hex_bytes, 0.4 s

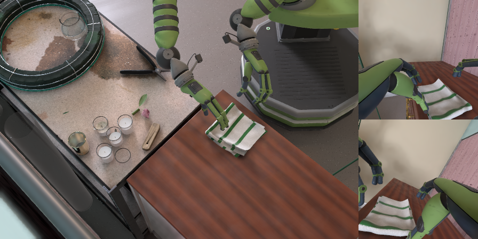R 62 1295 653, 38 82 -42, 46 -56 -69, 104, tips 15 -23 143, 23 95 144, 7 96 143. L 173 1292 734, -21 74 -64, -70 35 63, 57, tips 15 -5 146, 23 -76 144, 6 -77 144. Camera 2131, -4 89 45, 100 4 0

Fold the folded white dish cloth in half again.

85E8367C99016EBB113137FB8138068008008008008008005E063465266172789087F800800800800800800800800800
